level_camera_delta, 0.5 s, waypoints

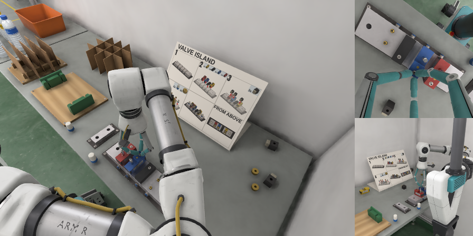R -115 597 370, 0 100 0, -80 0 60, 7, tips 0 -11 199, 8 5 200, -9 5 199. Base. Camera 696, 2 75 66, 100 -2 0

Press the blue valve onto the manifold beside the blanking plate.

R500508500500500500501t500500500i500500500m500500500 B500500500
